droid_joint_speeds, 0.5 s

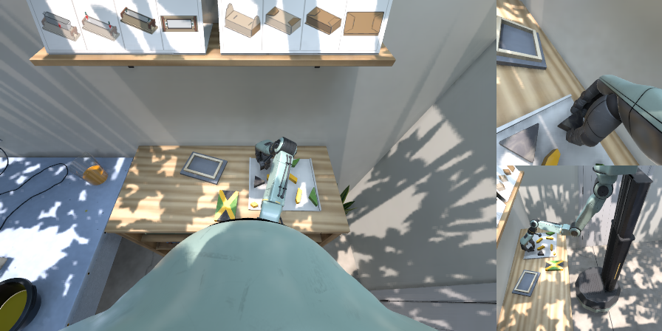R joints 16 21 79 25 -73 -45, 685 -74 66, 0 0 -100, 89 45 0, 35, tips 19 16 149, 32 69 152, 8 72 151, -13 49 80. Torso joints 772. Base. Head 0 56. Camera 101 0 891, 56 0 -83, 0 -100 0

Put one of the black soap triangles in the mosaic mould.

[-0.35, -0.07, 0.19, -0.26, 0.06, 0.51, 0.85, 0.001, 0.013, -0.003, -0.001, -0.007, -0.003, 0.000, 0.000, -0.003, 0.000, 0.000, -0.007, 0.000, 0.000, 0.000, 0.000, 0.00, 0.00]
